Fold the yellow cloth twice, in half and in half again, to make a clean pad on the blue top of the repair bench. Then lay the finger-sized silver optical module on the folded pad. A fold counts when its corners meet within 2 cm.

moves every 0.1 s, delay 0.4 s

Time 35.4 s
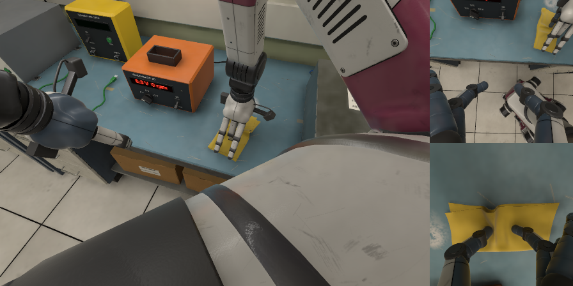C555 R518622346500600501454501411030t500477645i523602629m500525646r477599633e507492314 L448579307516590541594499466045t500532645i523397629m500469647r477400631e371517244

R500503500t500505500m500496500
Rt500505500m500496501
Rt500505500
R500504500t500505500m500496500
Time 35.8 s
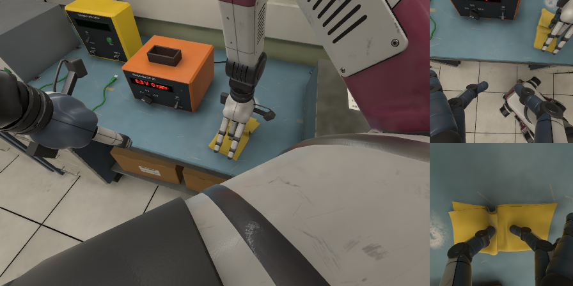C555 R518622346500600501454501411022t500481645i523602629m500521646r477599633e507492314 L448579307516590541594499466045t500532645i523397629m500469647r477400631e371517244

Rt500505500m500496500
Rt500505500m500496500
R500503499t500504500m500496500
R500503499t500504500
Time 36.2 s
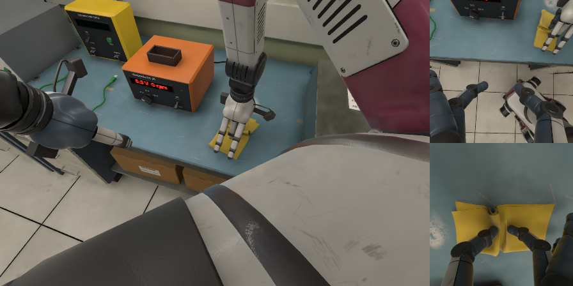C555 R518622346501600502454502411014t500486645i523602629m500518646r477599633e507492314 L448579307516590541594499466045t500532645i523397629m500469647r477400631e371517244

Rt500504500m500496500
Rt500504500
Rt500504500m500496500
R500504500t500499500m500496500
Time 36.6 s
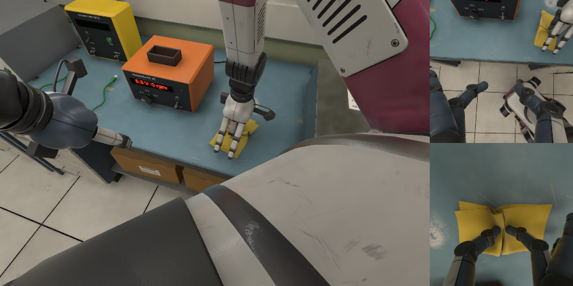C555 R518622346501600502454502411005t500491645i523602629m500514646r477599633e507492314 L448579307516590541594499466045t500532645i523397629m500469647r477400631e371517244

Rt500500499m500499500
Rt500504498i500499501m500495498r500503497
R500503500t500507497i500495504m500490496r500501499
Rt500509497i500494505m500487495r500497502
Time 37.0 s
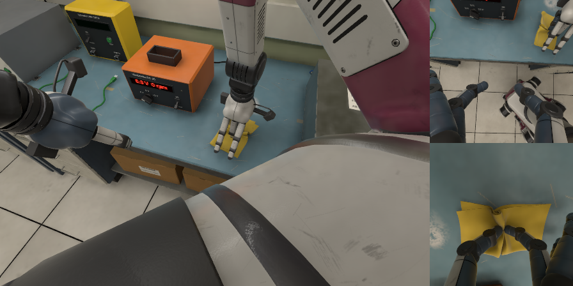C555 R518622346501600502454502411001t500493645i523602629m500512646r477599633e507492314 L448579307516590541594499466045t500532645i523397629m500469647r477400631e371517244

Ri500494505r500495504
Ri500494505r500495504
Ri500494505r500497502
Ri500493505r500498501
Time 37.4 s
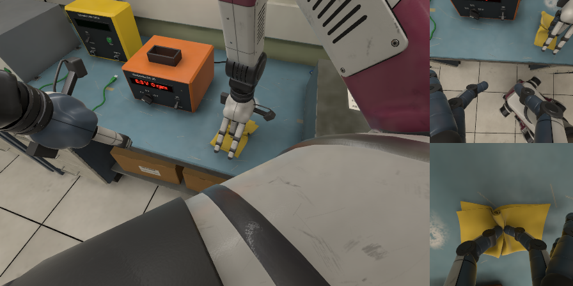C555 R518622346501600501454502411001t500493644i523601630m500512646r477598633e507492314 L448579307516590541594499466045t500532645i523397629m500469647r477400631e371517244

R500499500i500493504r500498501
R499495499i500496502r500497502
R499490498i500495503r500495503
R498481495i500493504e500486487
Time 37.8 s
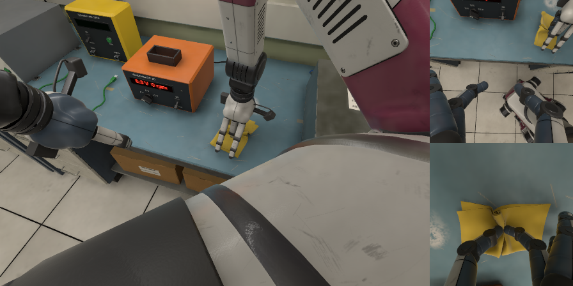C555 R518622346501600502454502411000t500494645i523594636m500512646r477591639e507492314 L448579307516590541594499466045t500532645i523397629m500469647r477400631e371517244

R496474492r500497501e503479482
R494469488i500496502r500498501e502475475
R493467485499500500500i500498501r500497501e503474472
R492470484i500498501r500496502e506476474
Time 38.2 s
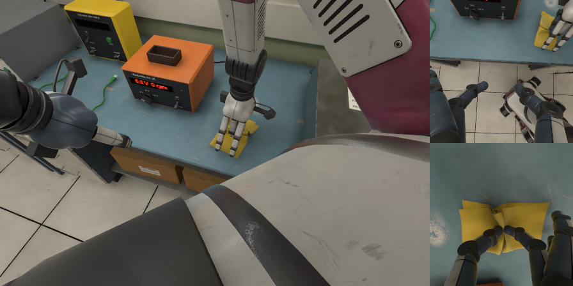C555 R517620346501600501454502411000t500494645i523587640m500512646r477588641e506490312 L448579307516590541594499466045t500532645i523397629m500469647r477400631e371517244

R492477484e508479478
R493484486r500496502e506485483
R494489490
R497494494
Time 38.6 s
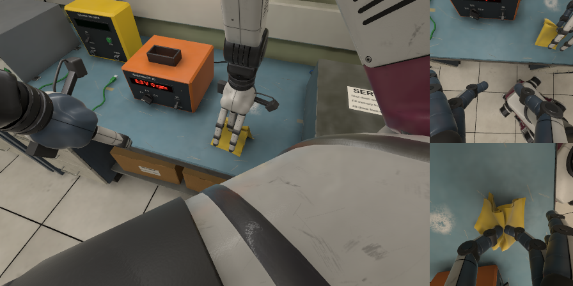C555 R515607341501600501454502411000t500494645i523581644m500512646r477584643e507480302 L448579307516590541594499466045t500532645i523397629m500469647r477400631e371517244

hold
Rr500499500
hold
hold
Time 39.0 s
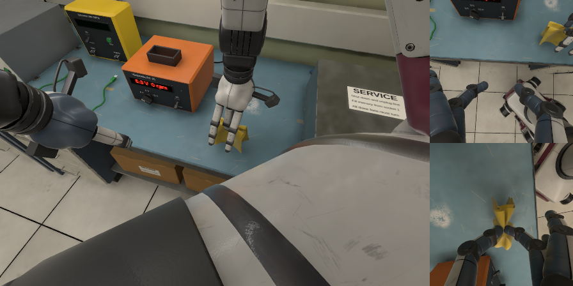C555 R512599335501600501454501411000t500494645i523580645m500512646r477579645e509473294 L448579307516590541594499466045t500532645i523397629m500469647r477400631e371517244

hold
hold
hold
hold
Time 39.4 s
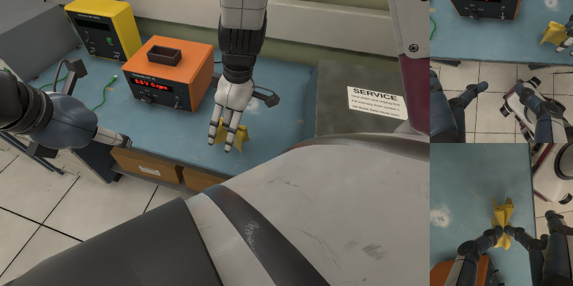C555 R512599335501600501454501411000t500494645i523580645m500512646r477578645e509473293 L448579307516590541594499466045t500532645i523397629m500469647r477400631e371517244

hold
hold
hold
hold
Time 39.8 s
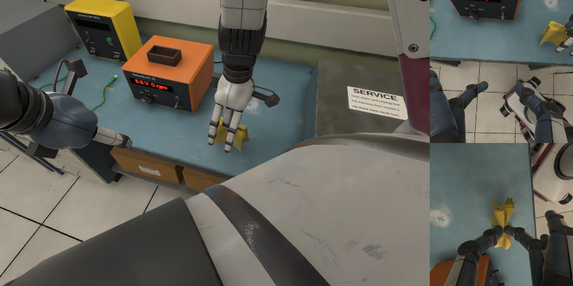C555 R512599335501600501454501411000t500494645i523580645m500512646r477578645e509473293 L448579307516590541594499466045t500532645i523397629m500469647r477400631e371517244

hold
hold
hold
hold
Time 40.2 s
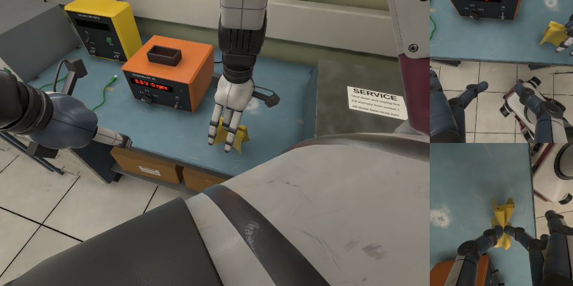C555 R512599335501600501454501411000t500494645i523580645m500512646r477578645e509473293 L448579307516590541594499466045t500532645i523397629m500469647r477400631e371517244

hold
hold
hold
hold
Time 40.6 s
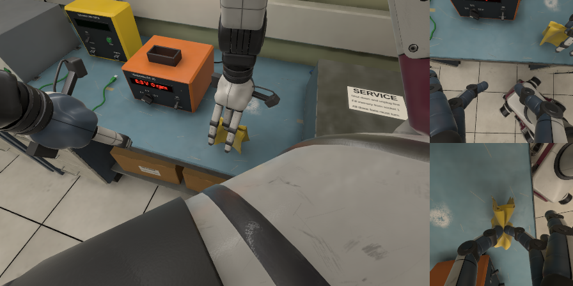C555 R512599335501600501454501411000t500494645i523580645m500512646r477578645e509473293 L448579307516590541594499466045t500532645i523397629m500469647r477400631e371517244

hold
hold
hold
hold
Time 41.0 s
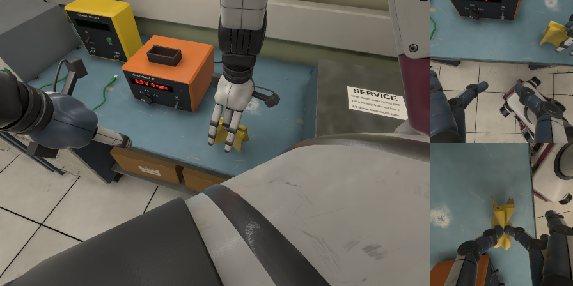C555 R512599335501600501454501411000t500494645i523580645m500512646r477578645e509473293 L448579307516590541594499466045t500532645i523397629m500469647r477400631e371517244

hold
hold
R501501503497500502500
R503501506493500504500
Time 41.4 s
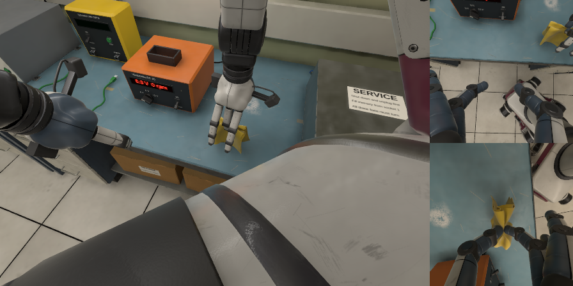C555 R512599335501600501454501411000t500494645i523580645m500512646r477578645e509473293 L448579307516590541594499466045t500532645i523397629m500469647r477400631e371517244

R505503510489500506500
R506503514486500507500t500508496
R508504516485500508500
R509505517484500508500
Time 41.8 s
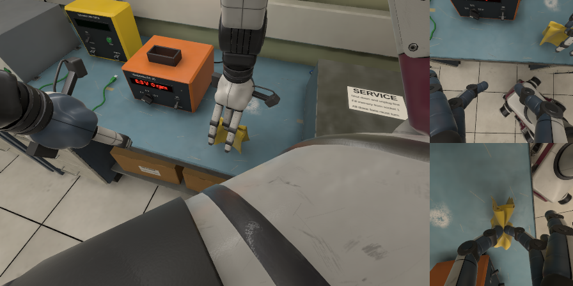C555 R512599335500600499454499411000t500494645i523580645m500512646r477578645e510473295 L448579307516590541594499466045t500532645i523397629m500469647r477400631e371517244

R508506516483500508500e516525536
R508506517483500508500e514528534
R509506519484500508500e515532534
R512507523486500508500e512536532
